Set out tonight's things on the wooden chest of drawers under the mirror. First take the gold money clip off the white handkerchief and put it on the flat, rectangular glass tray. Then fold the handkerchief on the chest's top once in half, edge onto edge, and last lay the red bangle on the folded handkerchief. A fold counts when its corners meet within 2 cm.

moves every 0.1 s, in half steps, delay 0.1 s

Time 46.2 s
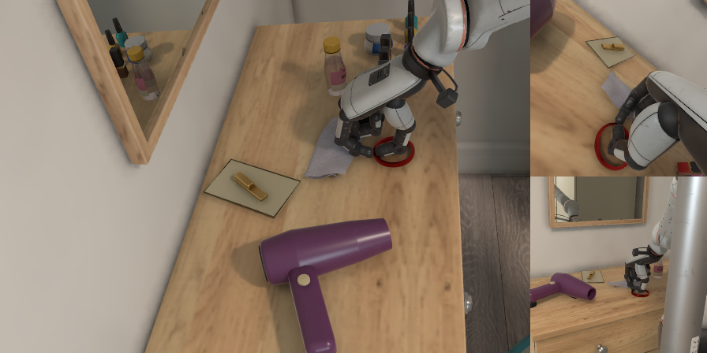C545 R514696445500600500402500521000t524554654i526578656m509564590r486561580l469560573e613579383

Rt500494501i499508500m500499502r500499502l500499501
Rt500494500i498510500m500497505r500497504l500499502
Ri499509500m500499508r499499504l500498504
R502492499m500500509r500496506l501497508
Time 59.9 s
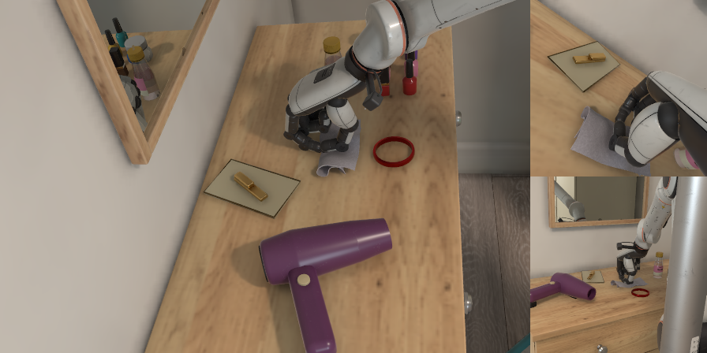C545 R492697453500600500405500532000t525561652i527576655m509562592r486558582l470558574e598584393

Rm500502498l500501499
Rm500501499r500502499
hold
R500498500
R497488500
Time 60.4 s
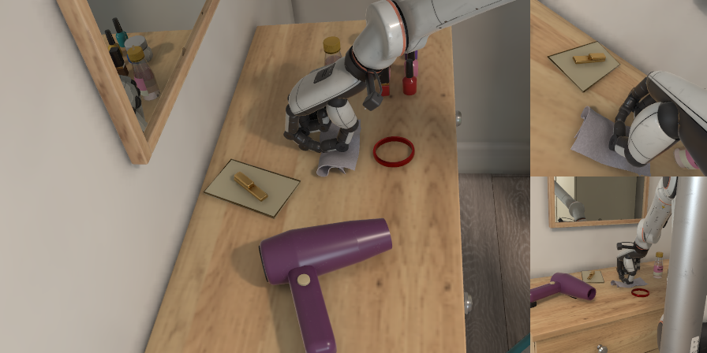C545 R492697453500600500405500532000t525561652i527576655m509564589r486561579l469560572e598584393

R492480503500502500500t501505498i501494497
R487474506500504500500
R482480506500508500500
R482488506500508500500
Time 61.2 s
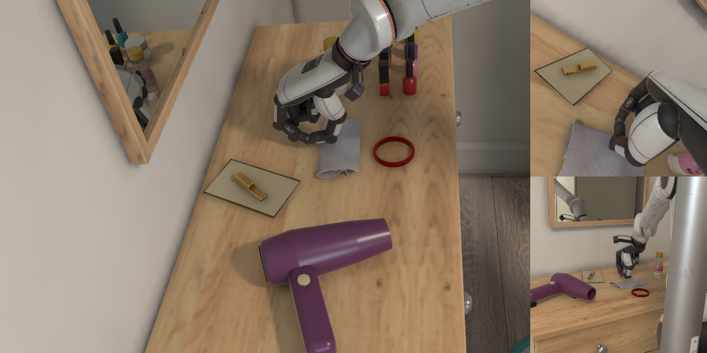C545 R487692455500600500407501536000t525561653i527577655m509564589r486561579l469560572e596584393

R503482498t500496500i499502499m500499505r500499502l501499502
R505480491500498500500t499485503i498512501m500497511r500498505l501497507
R506486482499496498500t500479502i498517501m500499509r500499509l501497511
R507492477499490498500i498514502m500500505r500498507l501498508
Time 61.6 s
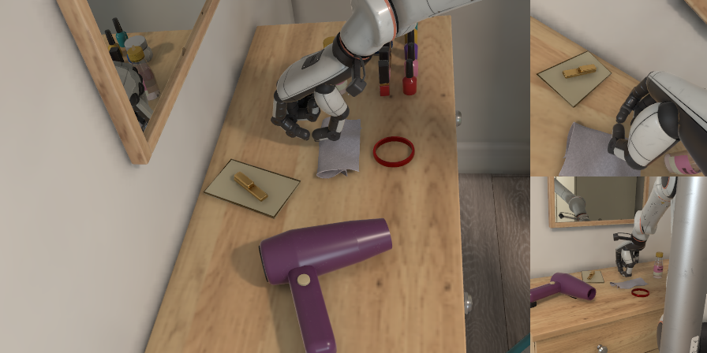C545 R488689453500600500407501535000t524551654i526584656m509562597r486559584l469557577e598584392

R508498471499486496500m500500507r500499503l501499506
R512500463499482496500r500500503l500500502
R514502456499482496500r500500503l500500502
R513506465498484497500
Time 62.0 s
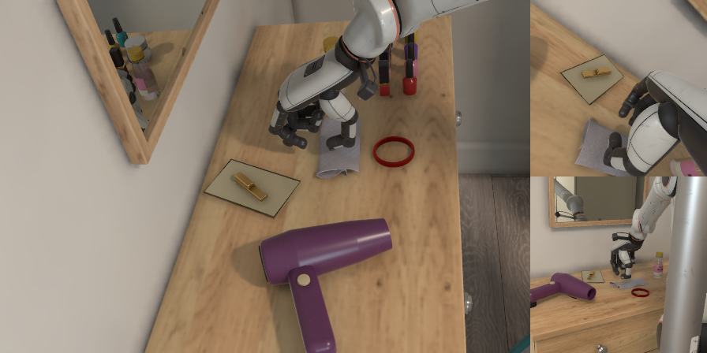C545 R490689446503600500403503525018t525539654i524595657m509561605r486558590l469556584e599583390

R509510473498488497500t500501500i500499499r500499502
R506516485r500499502
R504522492i500499500
R502520499
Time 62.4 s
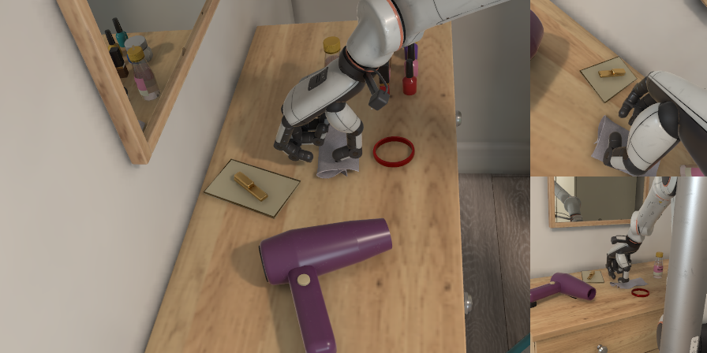C545 R492692441505600500402505518017t525539654i524594656m509562605r486557593l469556585e600582389

R503514500
R503506500
hold
hold
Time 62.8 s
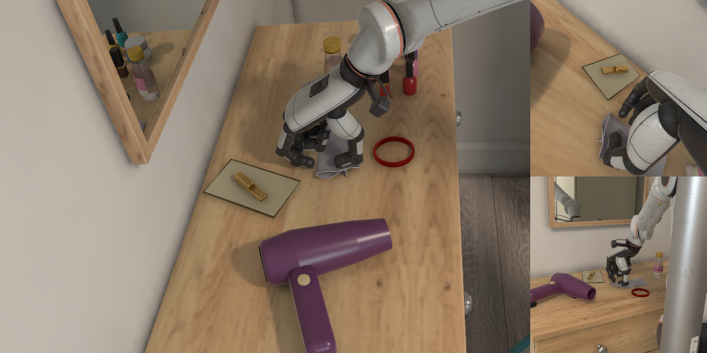C545 R492695441505600499402505518017t525540654i524594657m509562605r486557594l469556585e599583390

Rt500502500i501497500
Rt500504500i501495500
Ri501495500
Rt499503500i500495500
Ri500495500
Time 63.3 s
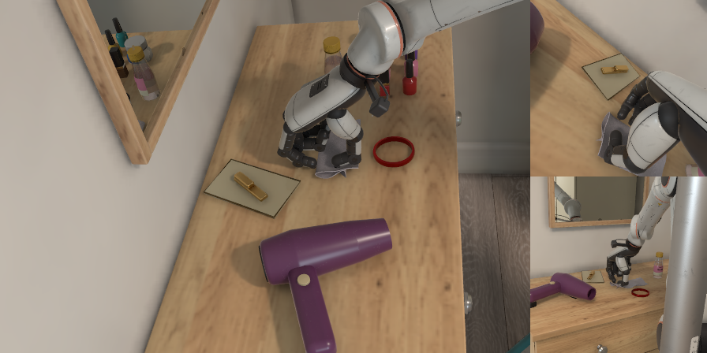C545 R492695441505600499402505518011t525543655i525589657m509562605r486557594l469556585e599583390

Rt500502500i500495500
Rt500503500i500495500
Rt501504500i501495500
Rt500504500i501494500
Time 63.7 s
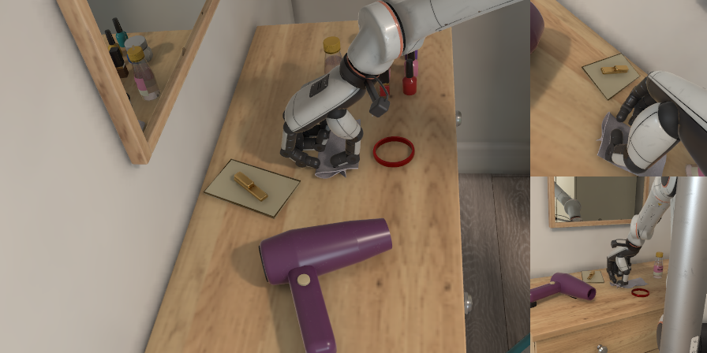C545 R492695441505600499402505518005t524546655i525583657m509561605r486557594l469556585e599583390

Rt500504500i501494500
Rt500504500i501494500
Rt500504500i500494499
Rt500504500i500494499
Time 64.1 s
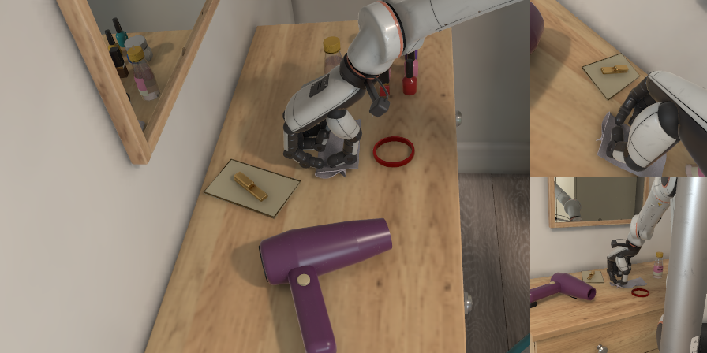C545 R492695441505600499402505518000t524551655i527576657m509562605r486557594l469556585e599583390

Rt500505500
Rt500505500
Rt500505500
Rt500506499
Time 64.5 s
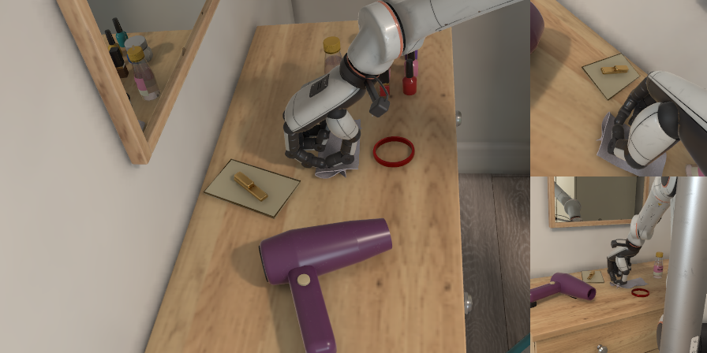C545 R492695441505600499402505518000t524555656i527573658m509561605r486557594l469556585e599583390

Rt500506499
Rt501506499
Rt501507499
Rt501504497i501496497l501500499
Rt501506495i502493495m500500497r500501497l501500497
Rt501509494i502490494m500499495r500500496l501500496
Rr500500496l501500496
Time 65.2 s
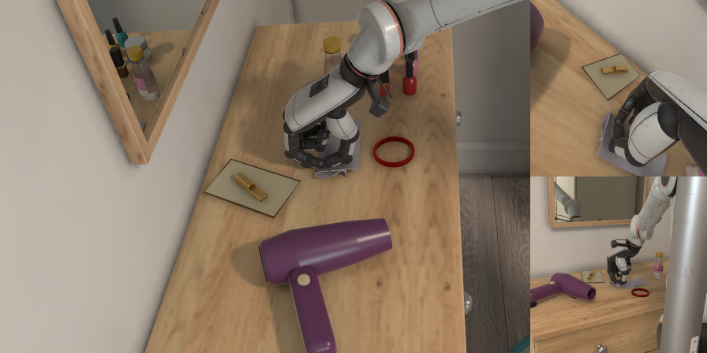C545 R492695441505600499402505518000t524558656i527574657m509562605r486557593l470556584e599583390

Rm500500495r500500496l501501496
Rm500500495r500500496l501501496
Rm500500496r500501496l500501497
Rm500500496r499501496l500501497
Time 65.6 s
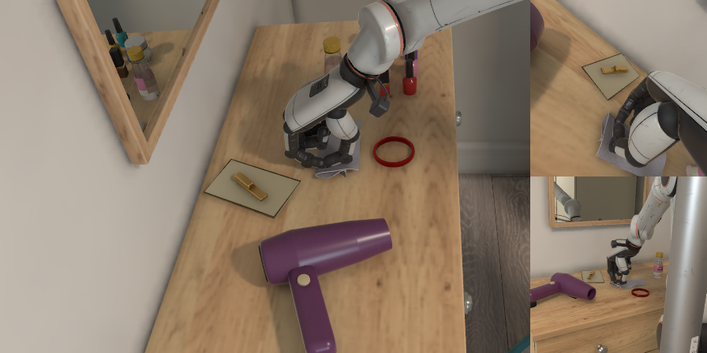C545 R492695441505600499402505518000t524558655i527573657m510561598r486557587l470557578e599583390

Rm500500496r499501496l500501497
Rm500500496r499501496l500501497
Rm500501496l500501497
Rr500502498l500501498
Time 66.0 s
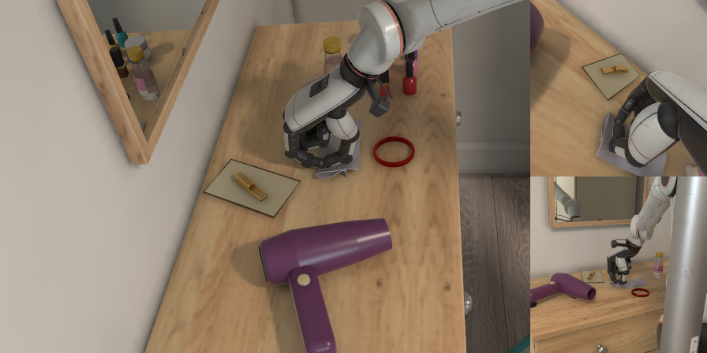C545 R492695441505600499402505518000t524558655i527573657m510561593r486558582l469558575e599583390

R502496499m499502498
R502492499t502509496
R502488499t501503497i501498497m500500502r500500502l501499502
R502484499t501492500i499510499m500499506r500499505l502496504
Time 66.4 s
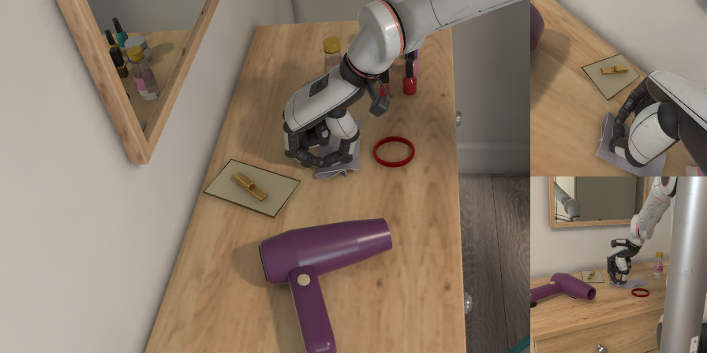C545 R492695441505600499402505518000t524558655i527573657m509563590r486559580l469559573e599583390

R499484496t501484500i498518500m500499513r500498511l501497510
R496484495499498498500t500484501i498515500
R495494494i499509501m500500507r500499506l500500506
R495506491500500497500i499503500m500500503r500500503
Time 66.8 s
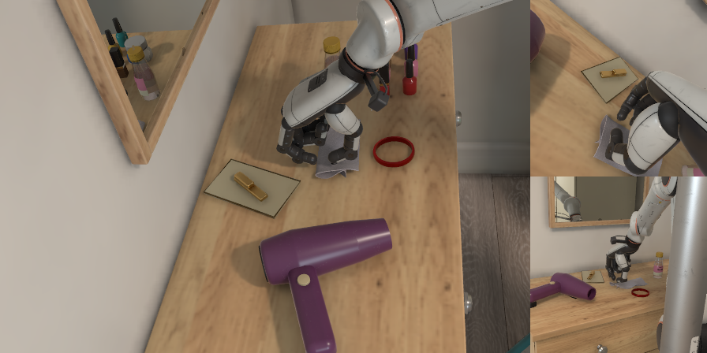C545 R491692441505600499402506517010t525544655i525589656m509562602r486557590l470556582e600583389

R498514491m500500503r500500502
R500514497l500500501
R502512499
R503510500
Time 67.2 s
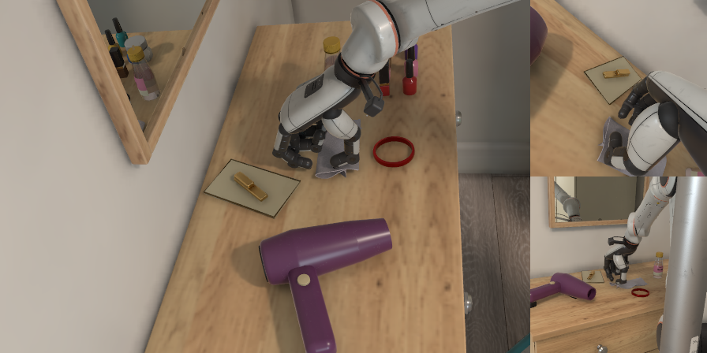C545 R490694439507600499402507517015t524540655i524592657m509562605r486557593l470556584e599583389

R502506499
R500504500
hold
hold
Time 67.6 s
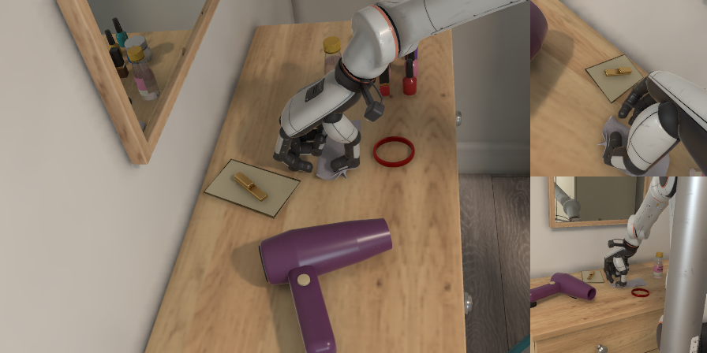C545 R490696439507600499402507517015t524541655i524593657m509562606r486557593l470556585e598583390

Rt500500499
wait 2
R502500499
Rt500502501i500497500
Rt500505501i500495500
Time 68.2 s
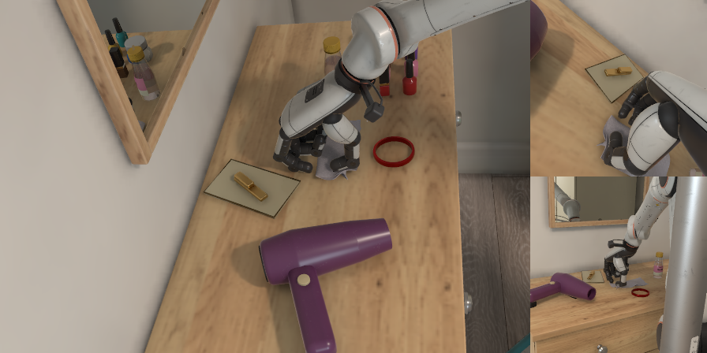C545 R490696439507600499402507518015t524541654i524592656m509562606r486557593l470556585e598583390

R503500500
Ri500495500
Rt500502500i500495500
Rt500502500i500495500
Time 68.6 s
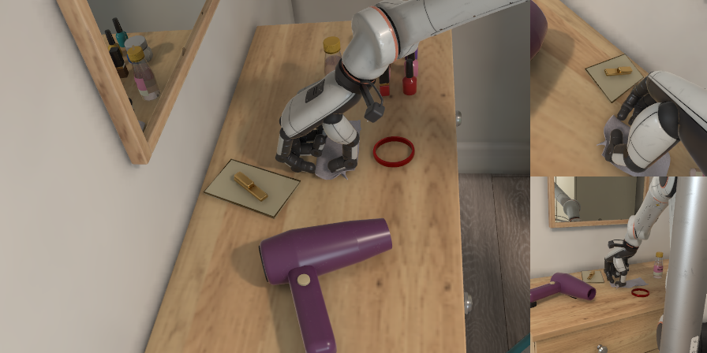C545 R490696439507600499402507518007t524545655i525587657m509562606r486557593l470556585e598583390

Rt500503500i500495500
Rt500504500i500495500
Ri501495500
Rt501504500i501494500
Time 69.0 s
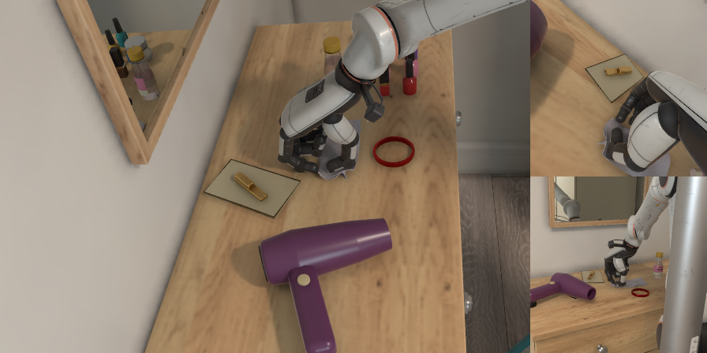C545 R490696440507600499402507518001t524549655i526581657m509562606r486557593l470556585e598583390

Rt501504500i501494500
Rt500505499i500494499
Rt500501499i500498499
Rt501505497i501495497m500500499r500500499l501500499
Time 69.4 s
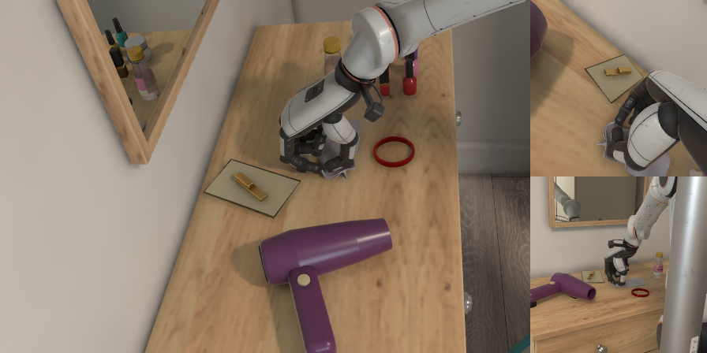C545 R490696439507600499402507518000t523551656i526578658m509562606r486557593l470556585e598583390

Rt502508496i502492495m500499495r500500496l501500496
Rt502511495i502489494
Rm500500495r500500496l501501496
Ri501494498m500500495r500500496l501501496
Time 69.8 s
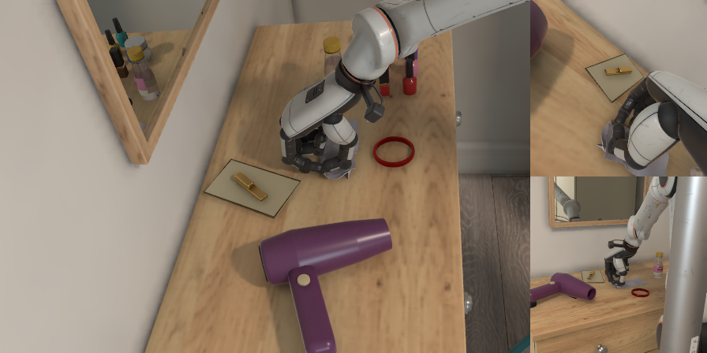C545 R491696439507600499402507518000t524556653i527572654m509561601r486557590l470556581e598583390

Rr500500496
Rt501507497i501494497m500500496r499501496l500501497
Rt501508497i501493497m500500496r499501496l500501497
Rm500500496r500501496l500501497
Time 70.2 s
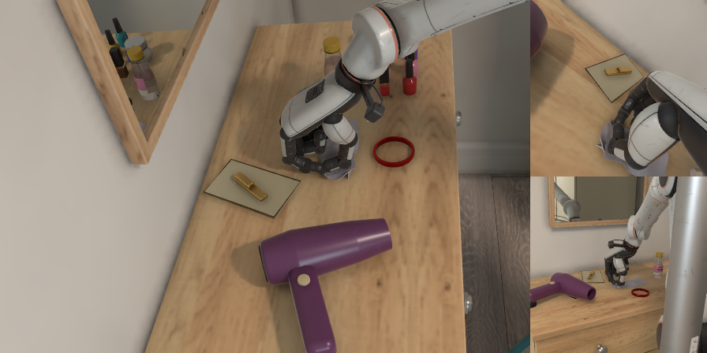C545 R490696440507600499402507518000t524556654i527572655m509561595r486557585l470557577e598583390

Rm500500496r500501497l500501497
Rt501509496i501492496m500501497r500502497
Rl500501498
R502496499m500502498r499502499
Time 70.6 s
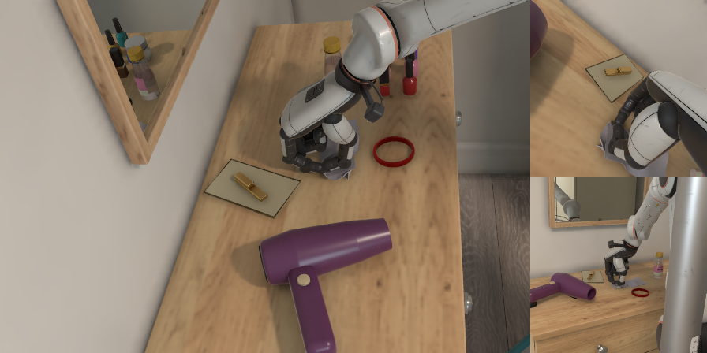C545 R490696439507600499402507518000t524556654i527571656m510562591r486559581l469559573e598583390

R503488500501500504500r499502499
R502480503502500509500
R502476503502500509500t502510496
R502476503501500507500
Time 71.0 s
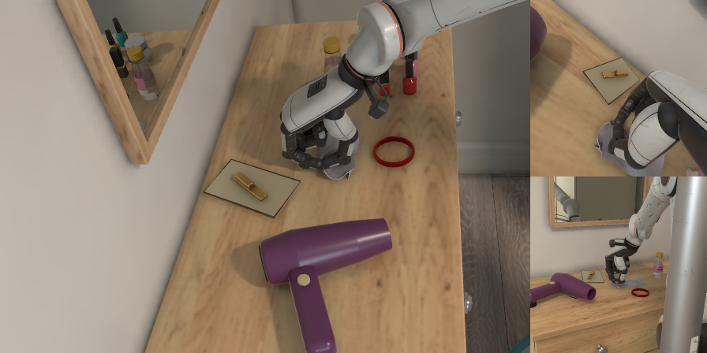C545 R490693440503600500402503517000t524556654i527571656m510564589r486561580l469559572e600583389

R501478504
R499476506
R498478507
R499478508i502491495
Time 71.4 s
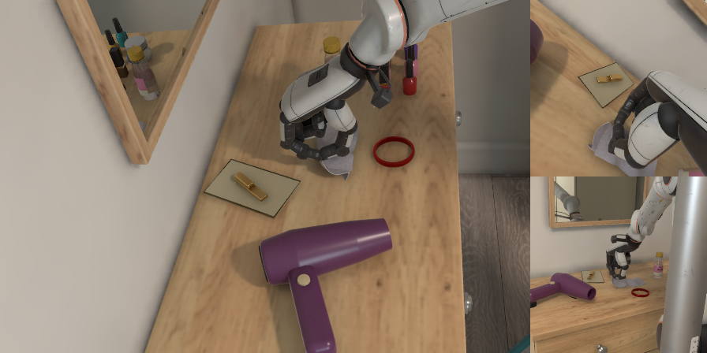C545 R490689441500600500402500518000t524556655i527572656m510564589r486561580l469559572e602582388

R501480507
R501484504
R501492502t501510495
R500496500
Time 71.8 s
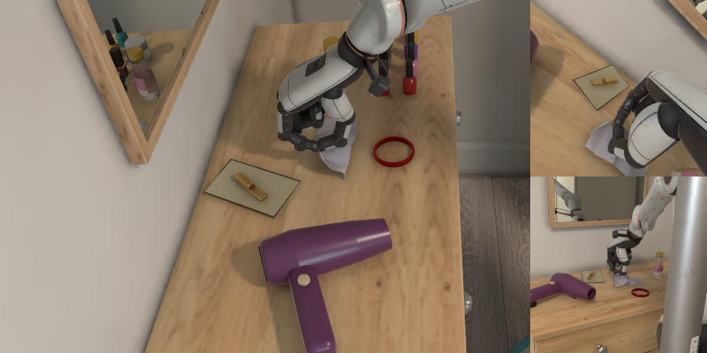C545 R490685442500600500402500518000t525556655i528572657m510564589r486561580l469559572e602582388

hold
hold
R500500490
R498500481
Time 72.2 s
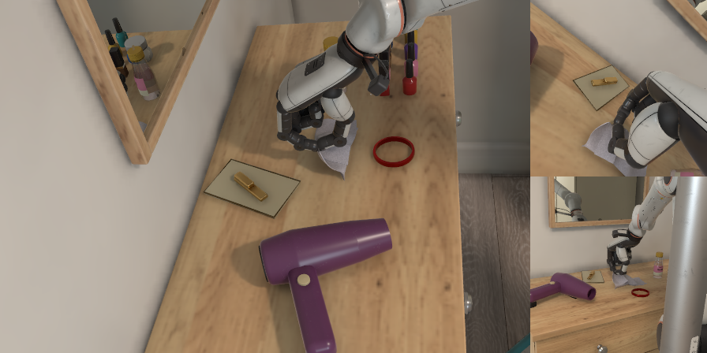C545 R489685442500600500402500518000t524556655i528572657m510564589r486561580l469559572e602582388

R497500477
R497502477
R497502477
R496500478
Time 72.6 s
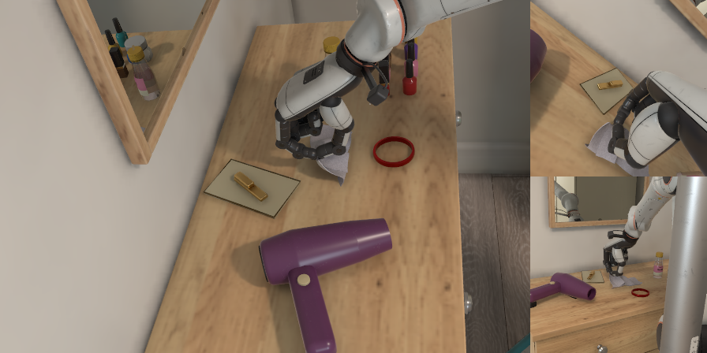C545 R489686438501600500402501518000t524556655i528572657m510564589r486561580l469559572e603581387

R496500478
R497502477
R497502477
R498502481500500503500
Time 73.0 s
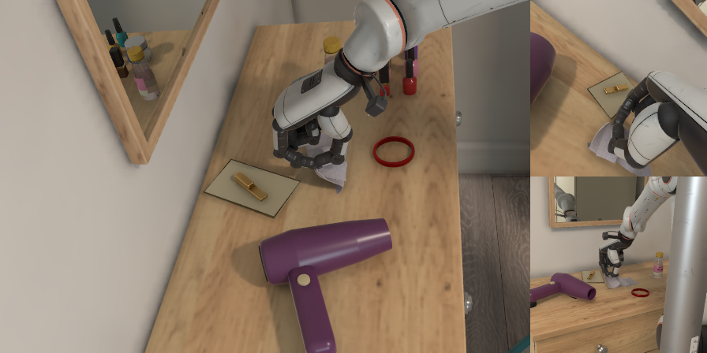C545 R487686432501600500402501518000t524556655i528572657m510564589r486561580l469559572e603581385

R499500488
hold
hold
hold
R505496491500498500500
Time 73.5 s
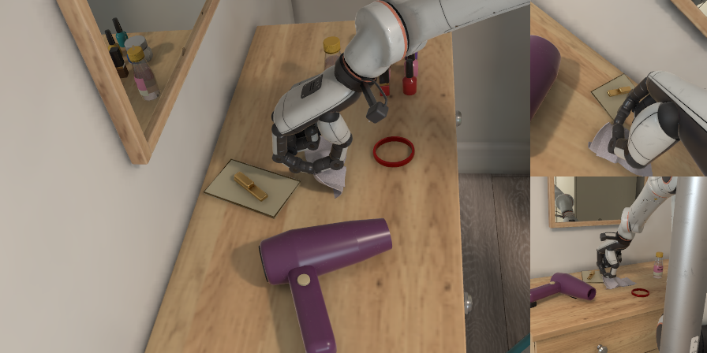C545 R487686430499600500402499518000t524556655i528572657m510564589r486561580l469559572e604581384

R508494481500496500500
R509492475500494500500
R509492475500494500500
R508494478499494498500
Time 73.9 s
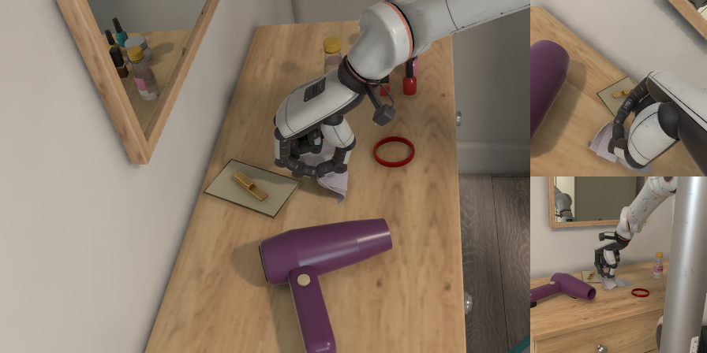C545 R488685427499600500401499514000t524556655i528572657m510564589r486561580l469559572e606580383

R509494475499494498500
R509494475500494500500
R509492475500494500500
R508492478500494500500
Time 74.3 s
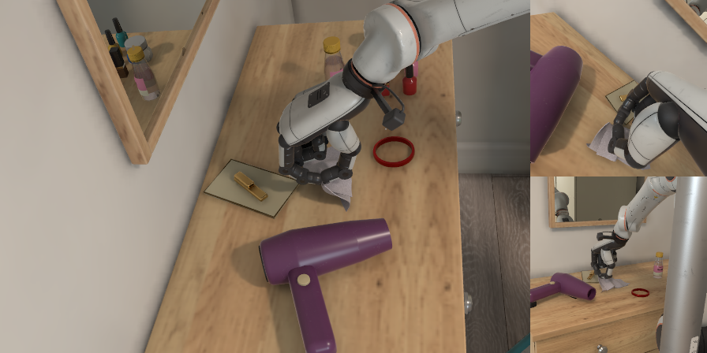C545 R490684421500600500401500510000t525556655i528572657m510564589r486561580l469559572e608580381

R506494482
R504496489497498500500
hold
hold
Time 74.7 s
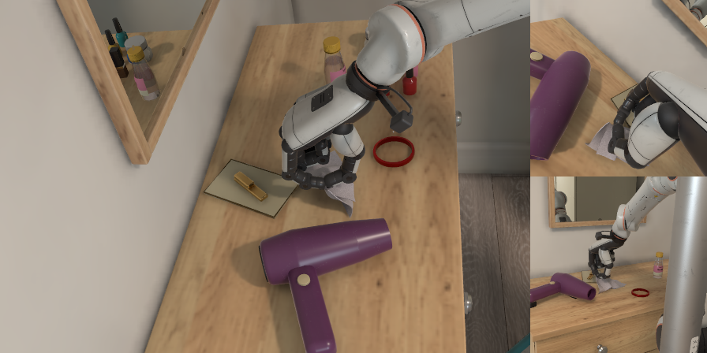C545 R491683418500600500400500508000t525556655i528572657m510564589r486561580l469559572e611579380

hold
R495504497
R487508493500502500500
R483510491500504500500
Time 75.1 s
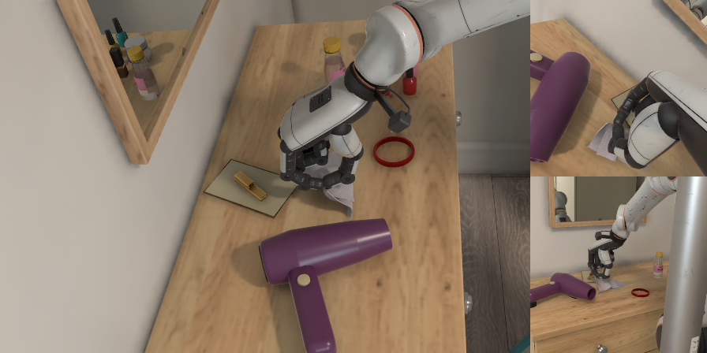C545 R490684418500600499400500508000t525556655i528572657m510564589r486561580l469559572e610579380

R481508489501504502500
R483508491501504502500
R485510491
R487514493500502500500
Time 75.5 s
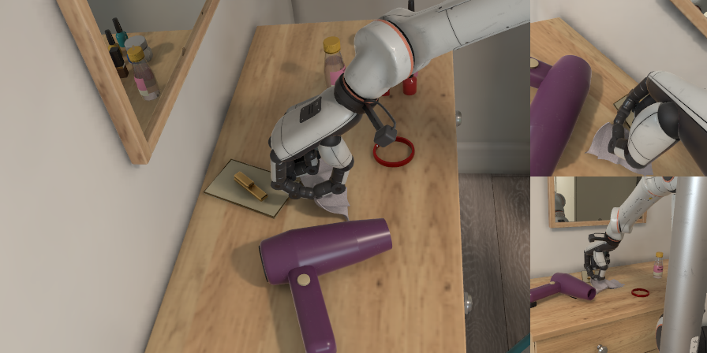C545 R486686415500600500401500511000t525556655i528572657m510564589r486561580l469559572e607580381

R487514493500504500500
R487514493
R488516491501502502500
R488516491501502502500
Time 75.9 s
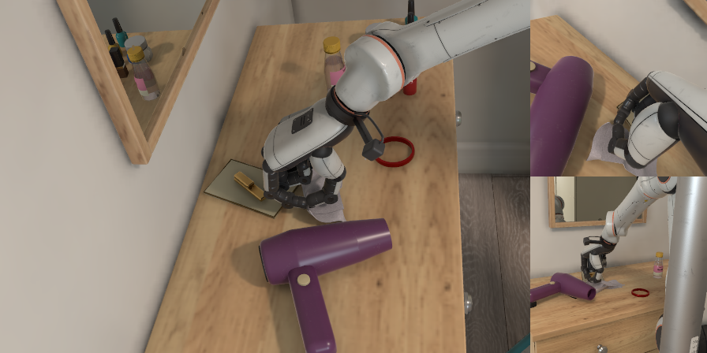C545 R482690414500600500401501513000t525556655i528572657m510564589r486561580l469559572e603581382

R489512493
R495506497500502500500
hold
hold
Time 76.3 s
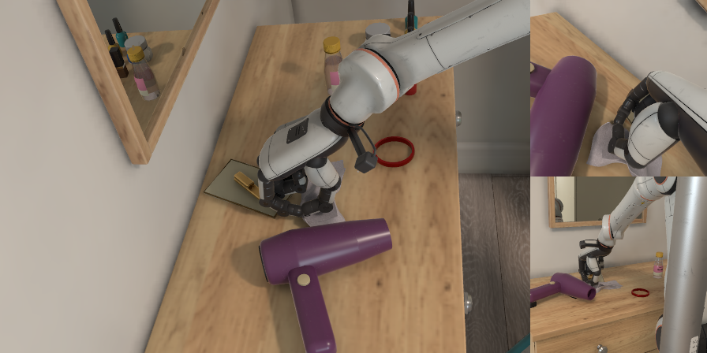C545 R480693413501600500401501514000t525556655i528572657m510564589r486561580l469559572e601581382

R496498498500510503500
R488500497500518503500
R485500497500520500500
R483500498500522500500
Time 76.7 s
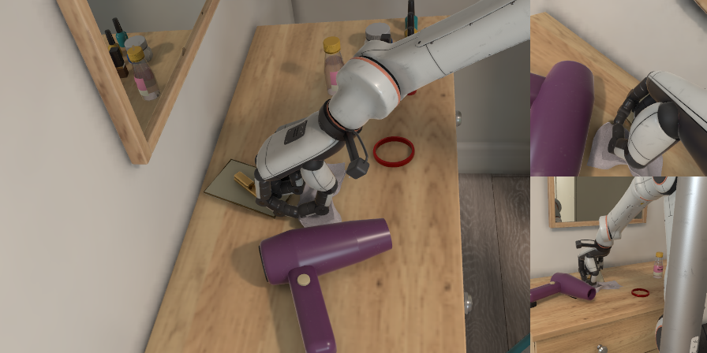C545 R478693412500600500403500523000t524556655i528572657m510564589r486561580l469559572e600582382

R483498498501522502500
R486498498503518500500
R493500498502510499500
R500500500500504500500
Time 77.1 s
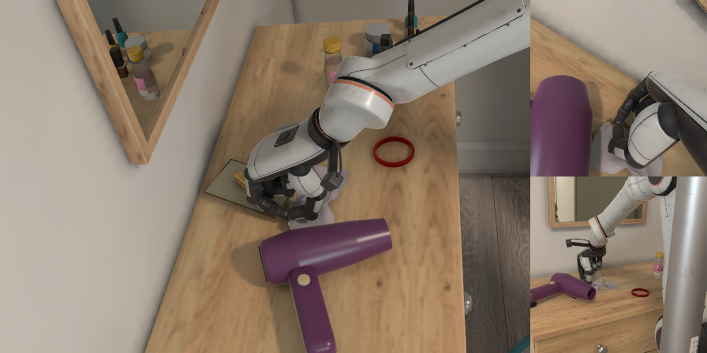C545 R475693412500600500407500537000t524556655i528572657m510564589r486561580l469559572e598582381

hold
hold
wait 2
Rt501505497i500497497m500499504r500499502l501499502
Rt501496499i499508499m499499508r500499505l501498504
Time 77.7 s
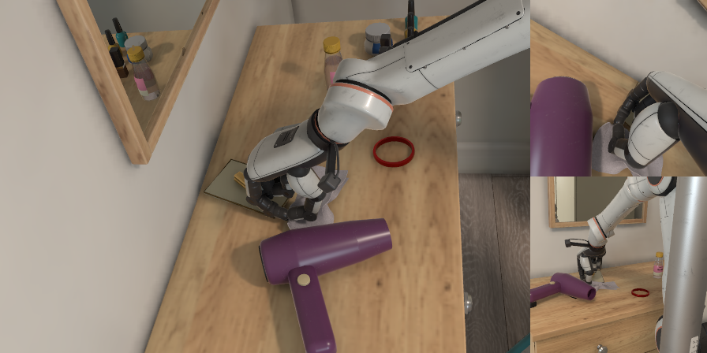C545 R475693412500600500407500538000t524556655i528572657m510564589r486561580l469559572e597582381

Rt500491500i498514500m499497512r500496510l501497510
Rt500489501i498514501m499499511r500498511l501498506
Rt500493501m500500507l500499503
Rr500500503l500500503
